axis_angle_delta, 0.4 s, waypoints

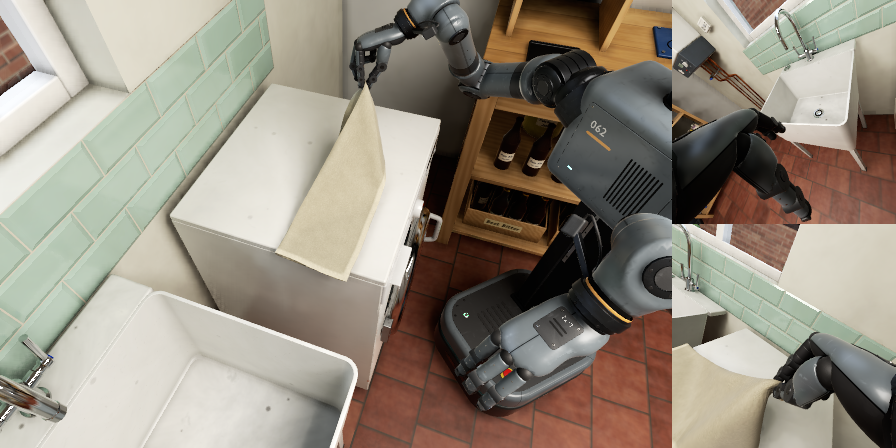R 425 -457 250, 28 10 -96, 82 -54 18, 0, tips 16 36 124, 24 51 125, 6 49 124, -14 42 56. L 553 207 268, 0 0 -100, -100 0 0, 96, tips 17 13 122, 29 -106 123, 6 -107 125, -18 -107 121. Camera 832 294 825, -24 -56 -80, -91 42 -2

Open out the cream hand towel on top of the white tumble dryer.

right position: -3.4 -3.4 -2.5; rotation: 0.11 0.61 -0.78 10.7; thumb: 0.4 3.3 -1.5; index: -0.2 -2.0 -0.9; middle: 0.0 -1.3 -0.8; ring: 0.0 0.0 0.1
left position: 0.0 0.0 0.0; rotation: 0.25 -0.82 0.52 0.1
